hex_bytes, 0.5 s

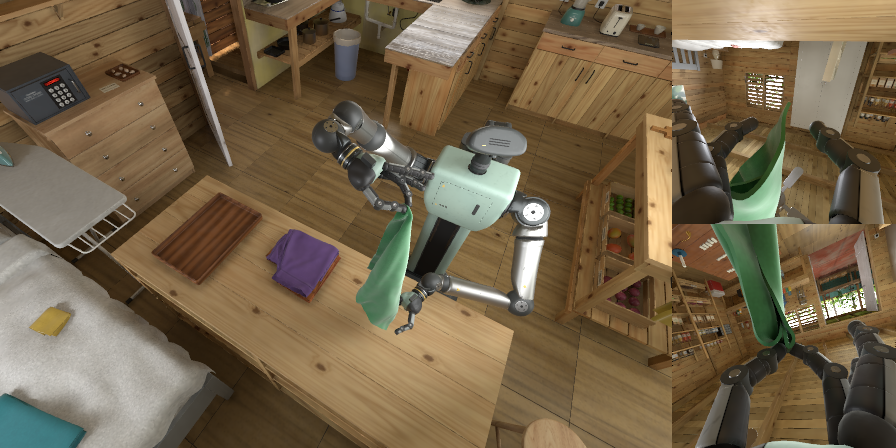R 159 531 458, 72 31 -62, 69 -22 69, 0, tips 0 -6 145, 23 78 145, 0 12 147, -23 88 141. L 226 1146 409, -75 12 -65, 66 0 -75, 60, tips 0 40 145, 23 -101 130, 0 -38 147, -23 -101 130. Base. Camera 1312, 2 80 60, 100 -2 0

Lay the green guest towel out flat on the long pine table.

8017FC7FD800800800FFF8008008008008008008008008008008008007EA7FB87D800800800876800800800800800800800800800800800800800800800
